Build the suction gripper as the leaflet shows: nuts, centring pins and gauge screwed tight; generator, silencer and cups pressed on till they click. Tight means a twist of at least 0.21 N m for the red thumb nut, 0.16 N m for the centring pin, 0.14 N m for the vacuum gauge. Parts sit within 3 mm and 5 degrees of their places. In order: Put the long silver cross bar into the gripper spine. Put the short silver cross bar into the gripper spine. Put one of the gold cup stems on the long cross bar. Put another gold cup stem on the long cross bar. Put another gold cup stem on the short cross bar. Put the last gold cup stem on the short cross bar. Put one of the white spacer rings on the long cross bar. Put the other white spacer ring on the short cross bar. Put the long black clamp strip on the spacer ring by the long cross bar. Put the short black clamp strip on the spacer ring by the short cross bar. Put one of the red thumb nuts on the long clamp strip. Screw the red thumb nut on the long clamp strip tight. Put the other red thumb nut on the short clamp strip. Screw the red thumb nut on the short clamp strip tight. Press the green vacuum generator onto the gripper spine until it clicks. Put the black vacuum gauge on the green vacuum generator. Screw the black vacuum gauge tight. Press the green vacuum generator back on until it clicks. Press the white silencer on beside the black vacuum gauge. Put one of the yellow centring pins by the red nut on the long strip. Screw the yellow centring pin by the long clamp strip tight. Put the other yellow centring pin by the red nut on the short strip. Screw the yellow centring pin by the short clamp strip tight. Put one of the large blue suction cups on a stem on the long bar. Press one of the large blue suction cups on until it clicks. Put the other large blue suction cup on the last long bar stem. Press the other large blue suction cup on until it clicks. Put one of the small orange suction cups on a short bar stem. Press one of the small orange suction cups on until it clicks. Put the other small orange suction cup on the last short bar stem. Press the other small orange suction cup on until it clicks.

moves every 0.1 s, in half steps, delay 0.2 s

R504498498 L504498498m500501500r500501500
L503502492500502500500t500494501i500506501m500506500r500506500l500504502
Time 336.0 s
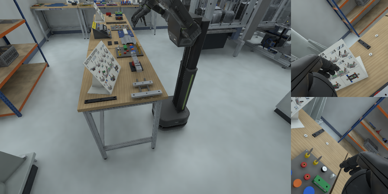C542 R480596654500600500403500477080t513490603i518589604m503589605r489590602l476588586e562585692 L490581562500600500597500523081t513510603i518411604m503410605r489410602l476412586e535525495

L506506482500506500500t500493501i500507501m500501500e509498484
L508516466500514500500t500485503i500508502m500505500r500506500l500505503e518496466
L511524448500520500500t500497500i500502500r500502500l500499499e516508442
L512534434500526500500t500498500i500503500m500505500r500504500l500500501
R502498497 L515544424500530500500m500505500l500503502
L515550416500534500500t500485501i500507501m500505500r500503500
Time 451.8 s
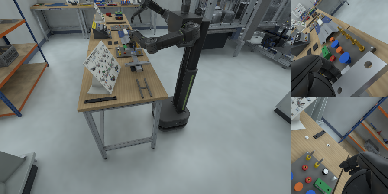C542 R479596651500600500403500476080t513490603i518589604m503589605r489590602l476588586e561584688 L474642585499600498522499402035t512485604i518438605m503438605r489438602l477442592e515598498

L503500500
L503502500
L503502500
L504504498
L504504498
L504506498
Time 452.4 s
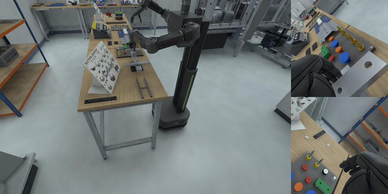C542 R478596651500600500403500476080t513490603i518589604m503589605r489590602l476588586e561584688 L474643585499600497522498402035t512485604i518438605m503438605r489438602l477442592e515598498

L502506497
L502508497
L504508498
L503508500
L503506500
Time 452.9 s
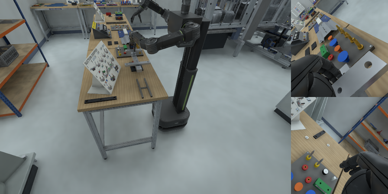C542 R479596651500600500403500476080t513490603i518589604m503589605r489590602l476588586e561584688 L474645585499600497522498402035t512485604i518438605m503438605r489438602l477442592e515599498

L503506500
L506506499
L506506499
L504506498
L501506498
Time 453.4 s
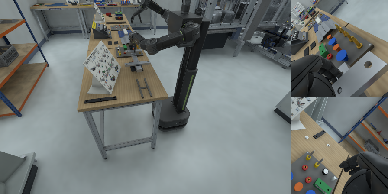C542 R479596651500600500403500476080t513490603i518589604m503589605r489590602l476588586e561584688 L475647585499600497522498402035t512485604i518438605m503438605r489438602l477442592e516600499

L501508498
L501508498
L504508498
L504506498
L506506499
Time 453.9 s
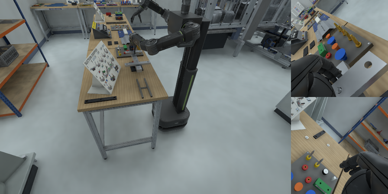C542 R478596651500600500403500476080t513490603i518589604m503589605r489590602l476588586e561584688 L474649585499600497522498402035t512485604i518438605m503438605r489438602l477442592e516601499

L503506500
L503506500
L503506500
L504506498
L504506498
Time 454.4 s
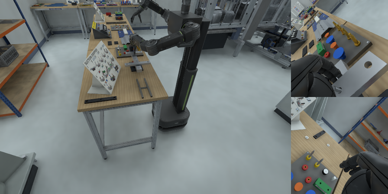C542 R479596651500600500403500476080t513490603i518589604m503589605r489590602l476588586e561584688 L474651585499600497522498402035t512485604i518438605m503438605r489438602l477442592e516603499

L504506498
L504508498
L504508498
L504506498
L503504500
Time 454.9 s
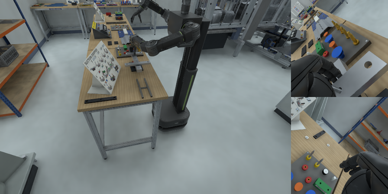C542 R479596651500600500403500476080t513490603i518589604m503589605r489590602l476588586e561584688 L475654585499600498522498402035t512485604i518438605m503438605r489438602l477442592e517604500

L504496498t502477494i499513497m501507498
hold
hold
hold
hold
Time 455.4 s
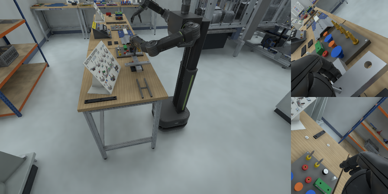C542 R478596651500600500403500476080t513490603i518589604m503589605r489590602l476588586e561584688 L475654585499600498522498402035t513485604i517438605m504438605r489438602l477442592e517604499

hold
L501498498t501487498i500507499m500504499r500502499
Lt500499500i500501500m500501500r500501500
Lt500501500i500499500m500499500r500499500l500499500
L504498498t500501500i500498500m500498500r500498500l500498500
Lt500501500i500498500m500497500r500497500l500497500
Lt500502500i500497500m500497500r500497500l500496500
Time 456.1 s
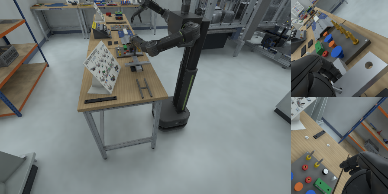C542 R479596651500600500403500476080t513490603i518589604m503589605r489590602l476588586e561584688 L475654585499600498522498402038t513488605i517437605m504437605r489437602l477442592e517604500

Lt500507500i500492500m500493500r500492500l500488500
Lt500511500i500487500m500488500r500487500l500482499
hold
hold
Ll501498499
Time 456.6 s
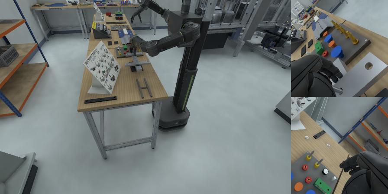C542 R479596651500600500403500476080t513490603i518589604m503589605r489590602l476588586e561584688 L475654585499600497522498402056t512496605i517426605m504427606r489426602l476426592e517604500

hold
hold
hold
hold
hold
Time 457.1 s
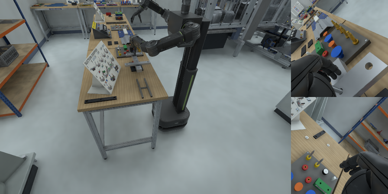C542 R479596651500600500403500476080t513490603i518589604m503589605r489590602l476588586e561584688 L475654585499600497522498402064t512499605i517423605m504423605r489422602l478424591e517604500

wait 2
L501482498
L504464498
L504440498l499497499
L505426496
L503420492
L505422484
L512430461
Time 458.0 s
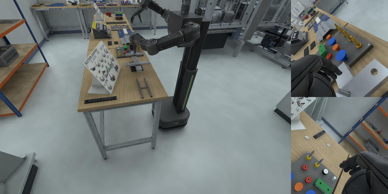C542 R479596651500600500403500476080t513490603i518589604m503589605r489590602l476588586e561584688 L475644585499600498522498402064t512499605i517423605m504423605r489422602l477421590e515598498

L518436433503498500500e508470433
L525446404
L529456382504498498500
L532466374
L531474376
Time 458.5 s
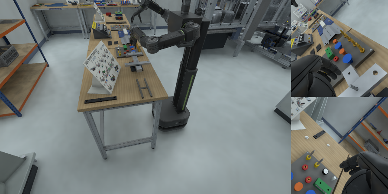C542 R479596651500600500403500476080t513490603i518589604m503589605r489590602l476588586e561584688 L477630573499600499523499403064t512499605i517423605m504423605r489422602l477421590e518593483

L529484384
L529492392e555494416
L528496396
L528498396
L528500396
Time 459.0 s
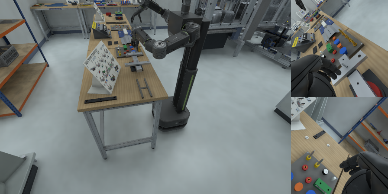C542 R479596651500600500403500476080t513490603i518589604m503589605r489590602l476588586e561584688 L483625548499600500523500403064t512499605i517423605m504423605r489422602l477421590e529592462

L528502396
L526500395
L523500392
L521498388
L522498387e573486452
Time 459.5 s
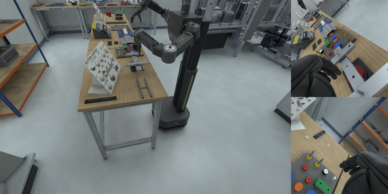C542 R479596651500600500403500476080t513490603i518589604m503589605r489590602l476588586e561584688 L489625526499600500523500403064t512499605i517423605m504423605r489422602l477421590e544592448

L522500387
L522500387
L521500388
L520498387
L517500388
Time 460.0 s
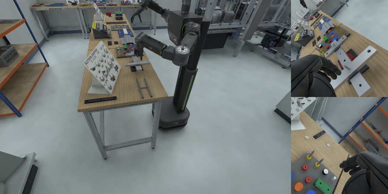C542 R479596651500600500403500476080t513490603i518589604m503589605r489590602l476588586e561584688 L493625502499600500523500403064t512499605i517423605m504423605r489422602l477421590e560589439

L517500388
L520504387e546484485
L521504386e544476485
L521502386e537474488
L520498390e529474492
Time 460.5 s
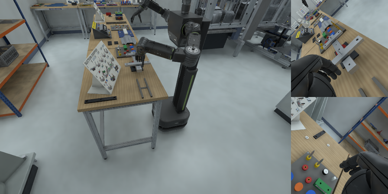C542 R479596651500600500403500476080t513490603i518589604m503589605r489590602l476588586e561584688 L496625478499600500523500403064t512499605i517423605m504423605r489422602l477421590e571586435

L518494399e522476494
L516496412e514476495
L512498431e507476498
L507496450e501478498
L504496471e498482499
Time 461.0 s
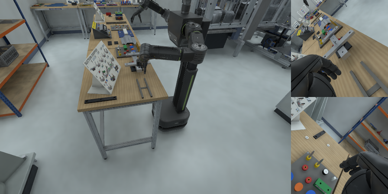C542 R479596650500600500403500476080t513490603i518589604m503589605r489590602l476588586e561584688 L500625455499600500523500403064t512499605i517423605m504423605r489422602l477421590e576581434

hold
hold
hold
hold
hold
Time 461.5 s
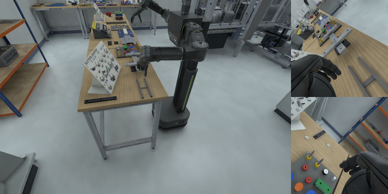C542 R479596650500600500403500476080t513490603i518589604m503589605r489590602l476588586e561584688 L500625450500600500523500403064t512499605i517423605m504423605r489422602l477421590e576579434

hold
L500500503
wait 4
Rr500499500
Ri501500500m501500500r500483501l501493503
Ri502500500r501456489l503469505
